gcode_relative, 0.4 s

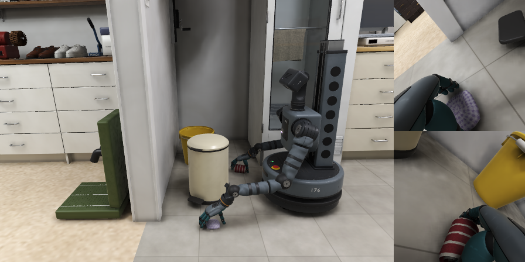R 317 -335 29, 10 -7 -99, 95 -28 11, 96, tips 15 -11 123, 21 104 124, 4 106 125, -13 107 122, -28 104 102. L 532 264 16, 1 -2 -100, -100 -6 -1, 96, tips 15 12 123, 21 -106 124, 4 -106 125, -13 -107 122, -28 -104 102. Camera 549 1454 898, 4 -95 -30, -100 -3 -3

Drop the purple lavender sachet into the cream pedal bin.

T1 G91 G1 X0.4 Y-0.6 Z-6.0 A0.0 B0.0 C0.0 S90.7
T1 M100 (thumb) -0.1 4.1 0.8
T1 M100 (middle) 0.0 -10.8 0.0
T1 M100 (ring) 0.0 -10.9 0.0
T1 M100 (little) 0.0 -8.2 4.1
T2 G91 G1 X-0.9 Y0.0 Z-3.4 A0.0 B0.0 C0.0 S85.3
T2 M100 (thumb) 0.0 -10.6 1.0
T2 M100 (index) 0.0 10.2 1.1
T2 M100 (middle) 0.0 10.8 0.0
T2 M100 (ring) 0.0 11.4 0.0
T2 M100 (little) 0.0 8.2 4.1
